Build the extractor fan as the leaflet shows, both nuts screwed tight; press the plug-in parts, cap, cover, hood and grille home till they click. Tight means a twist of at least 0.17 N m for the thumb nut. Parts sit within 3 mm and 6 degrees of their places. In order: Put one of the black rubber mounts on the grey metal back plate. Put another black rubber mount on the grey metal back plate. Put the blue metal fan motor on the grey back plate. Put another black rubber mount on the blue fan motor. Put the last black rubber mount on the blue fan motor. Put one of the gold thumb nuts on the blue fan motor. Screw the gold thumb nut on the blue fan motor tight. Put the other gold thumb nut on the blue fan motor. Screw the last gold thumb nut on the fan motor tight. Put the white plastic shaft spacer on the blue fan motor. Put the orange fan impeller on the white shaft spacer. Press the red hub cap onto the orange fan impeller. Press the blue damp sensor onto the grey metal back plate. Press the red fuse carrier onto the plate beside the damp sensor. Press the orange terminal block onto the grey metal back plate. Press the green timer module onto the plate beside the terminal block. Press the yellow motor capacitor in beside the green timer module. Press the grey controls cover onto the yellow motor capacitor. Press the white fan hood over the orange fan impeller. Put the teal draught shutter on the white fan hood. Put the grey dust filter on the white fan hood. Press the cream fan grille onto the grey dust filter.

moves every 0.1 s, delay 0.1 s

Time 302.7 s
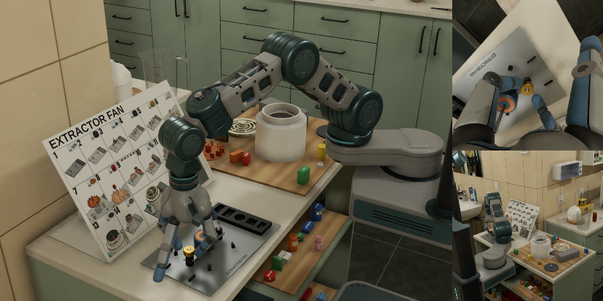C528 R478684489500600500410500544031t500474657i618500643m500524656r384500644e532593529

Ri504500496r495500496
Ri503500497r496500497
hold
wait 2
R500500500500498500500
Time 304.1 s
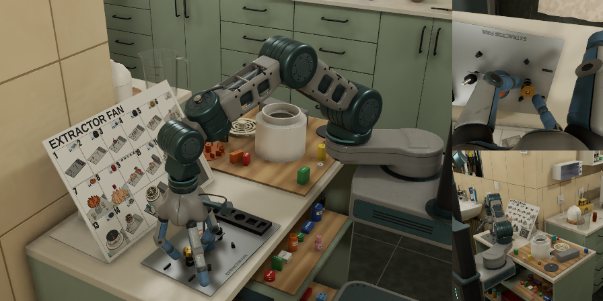C528 R478686488500600500407500462032t500474657i624500639m500525657r376500638e532595529

hold
hold
Rt500499500i502500498m500497500r498500498
Rt500504501
Ri502500498m500497500r498500498
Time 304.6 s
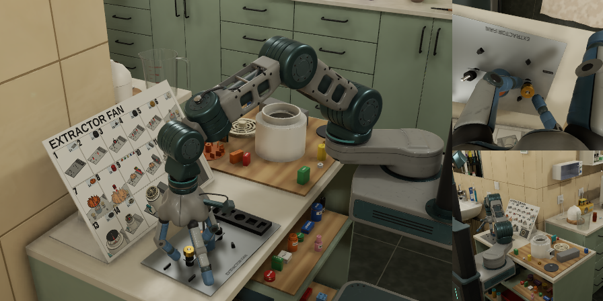C528 R478686488500600500408500460032t500474657i624500638m500525657r376500638e531596529

Ri502500498m500497500r498500498
Rt500502500i502500498m500497500r498500498
R500500500i502500498m500497500r498500498
Ri502500498m500497500r498500498
Ri502500498m500496500r498500498
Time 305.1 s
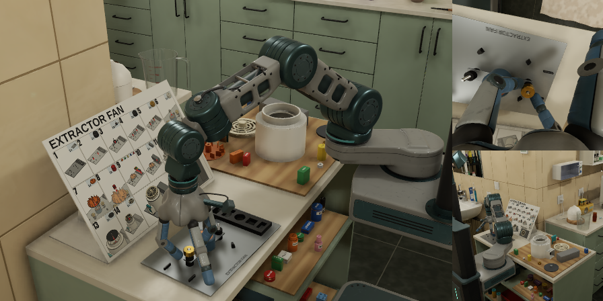C528 R478686488500600500408500460023t500477659i627500635m500520657r373500635e532595529

Ri502500498m500496500r498500498
Ri502500498m500495499r498500498
Ri502500498m500494498r498500498
Ri502500498
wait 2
R501499500t500501500m500498499
R501499501t500501500i500500501m500501500
R501499501t500498500m500502500
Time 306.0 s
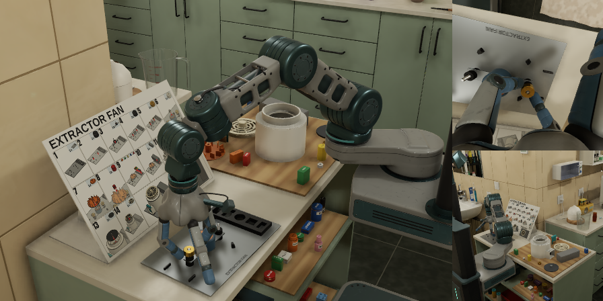C528 R478686488500600500408500460022t500477659i630500632m500517658r370500632e532595529

Rt500495500m500504500
Rt500494499i498500502m500507499r502500502
Ri497500504m500506499r504500504
Rt500497499i496500504m500503500r504500504
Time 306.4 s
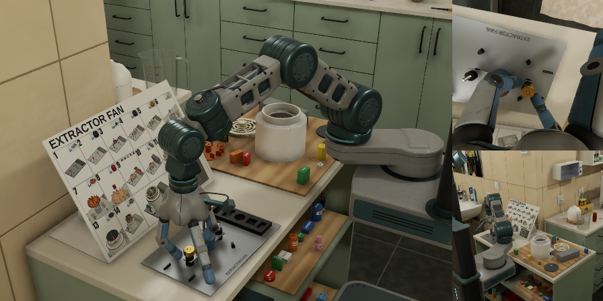C528 R478686488500600500408500460030t500474658i629500633m500523658r371500633e532595529

Ri497500503m500501500r503500503
Rt500499500i502500498m500497500r501500500
Ri502500498m500493497
Rt500504501i502500498m500493497r501500500
Ri502500498m500493497r499500499
